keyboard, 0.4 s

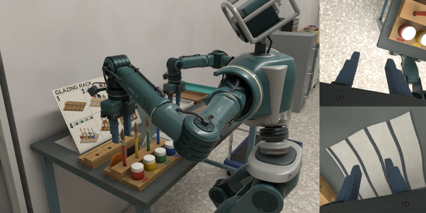R 69 481 1308, 0 100 0, 73 0 68, 40. L -117 370 751, 0 100 0, 54 0 84, 44. Base. Camera 614, 0 35 94, 100 1 0

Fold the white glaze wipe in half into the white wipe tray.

B -2 -66 2.4
